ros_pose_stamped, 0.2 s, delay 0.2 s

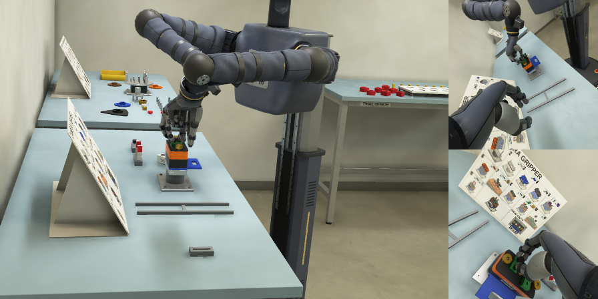R 438 11 1011, 0 -4 -100, 95 -32 1, 9, tips 15 33 124, 24 57 125, 7 58 125, -10 42 56, -22 42 51. L 582 291 1088, 0 0 -100, 34 94 0, 26, tips 14 -26 124, 24 -67 125, 6 -67 125, -10 -40 66, -22 -39 60. Base. Camera 1465 1550 1490, -60 -76 -27, -79 60 8
right_pose: {position: {x: 0.4382, y: 0.0109, z: 1.0107}, orientation: {x: 0.812, y: 0.584, z: -0.013, w: 0.014}}
right_gripper: {position: 0.0089}
right_thumb: {thumb_x: 0.0150, thumb_y: 0.0334, thumb_z: 0.1243}
right_index: {index_x: 0.0240, index_y: 0.0568, index_z: 0.1252}
right_middle: {middle_x: 0.0067, middle_y: 0.0577, middle_z: 0.1254}
right_ring: {ring_x: -0.0101, ring_y: 0.0424, ring_z: 0.0561}
right_little: {little_x: -0.0218, little_y: 0.0415, little_z: 0.0514}
left_pose: {position: {x: 0.5821, y: 0.2906, z: 1.0876}, orientation: {x: 0.174, y: 0.985, z: 0.000, w: 0.001}}
left_gripper: {position: 0.0261}
left_thumb: {thumb_x: 0.0144, thumb_y: -0.0262, thumb_z: 0.1240}
left_index: {index_x: 0.0237, index_y: -0.0674, index_z: 0.1252}
left_middle: {middle_x: 0.0061, middle_y: -0.0673, middle_z: 0.1250}
left_ring: {ring_x: -0.0101, ring_y: -0.0400, ring_z: 0.0658}
left_little: {little_x: -0.0216, little_y: -0.0387, little_z: 0.0598}
base: {forward: 0.0000, left: 0.0000, turn_left: 0.000}

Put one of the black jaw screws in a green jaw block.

right_pose: {position: {x: 0.4364, y: 0.0111, z: 1.0114}, orientation: {x: 0.812, y: 0.583, z: -0.017, w: 0.013}}
right_gripper: {position: 0.0086}
right_thumb: {thumb_x: 0.0143, thumb_y: 0.0323, thumb_z: 0.1244}
right_index: {index_x: 0.0241, index_y: 0.0581, index_z: 0.1254}
right_middle: {middle_x: 0.0068, middle_y: 0.0588, middle_z: 0.1255}
right_ring: {ring_x: -0.0106, ring_y: 0.0420, ring_z: 0.0564}
right_little: {little_x: -0.0211, little_y: 0.0407, little_z: 0.0522}
left_pose: {position: {x: 0.5816, y: 0.2908, z: 1.0877}, orientation: {x: 0.174, y: 0.985, z: 0.000, w: 0.001}}
left_gripper: {position: 0.0263}
left_thumb: {thumb_x: 0.0143, thumb_y: -0.0260, thumb_z: 0.1239}
left_index: {index_x: 0.0237, index_y: -0.0673, index_z: 0.1252}
left_middle: {middle_x: 0.0060, middle_y: -0.0668, middle_z: 0.1252}
left_ring: {ring_x: -0.0102, ring_y: -0.0399, ring_z: 0.0658}
left_little: {little_x: -0.0214, little_y: -0.0387, little_z: 0.0598}
base: {forward: 0.0001, left: 0.0000, turn_left: 0.000}
